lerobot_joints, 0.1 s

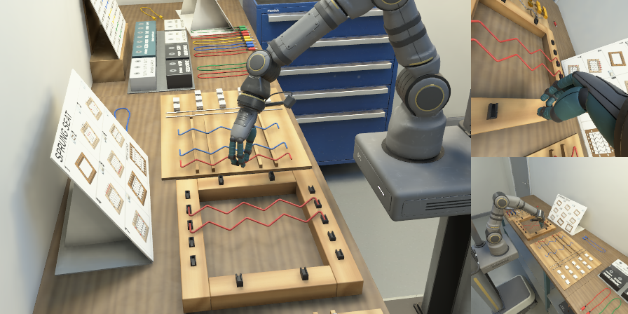R joints 6 17 0 113 49 38 -91, 489 43 91, 0 -3 -100, 67 74 -2, 11, tips 12 28 105, 20 51 106, 6 52 105. Torso joints 575. Base. Camera 636 1123 743, -10 -85 -51, -99 13 -2
{"j1.pos": 6.3, "j2.pos": 17.4, "j3.pos": 0.3, "j4.pos": 112.5, "j5.pos": 49.3, "j6.pos": 37.6, "j7.pos": -91.4, "grip.pos": 14, "thumb_x.pos": 12.4, "thumb_y.pos": 27.6, "thumb_z.pos": 104.9, "index_x.pos": 19.9, "index_y.pos": 51.1, "index_z.pos": 105.8, "middle_x.pos": 5.7, "middle_y.pos": 51.8, "middle_z.pos": 105.4, "t1.pos": 574.7, "forward.pos": 0.0, "left.pos": 0.0, "turn_left.pos": 0.0}

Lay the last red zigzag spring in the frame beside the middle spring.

{"j1.pos": 14.5, "j2.pos": 21.4, "j3.pos": -2.3, "j4.pos": 108.9, "j5.pos": 50.8, "j6.pos": 44.4, "j7.pos": -100.0, "grip.pos": 15, "thumb_x.pos": 12.4, "thumb_y.pos": 27.7, "thumb_z.pos": 104.9, "index_x.pos": 19.9, "index_y.pos": 51.2, "index_z.pos": 105.7, "middle_x.pos": 5.7, "middle_y.pos": 51.9, "middle_z.pos": 105.4, "t1.pos": 574.7, "forward.pos": 0.2, "left.pos": 0.2, "turn_left.pos": 0.0}
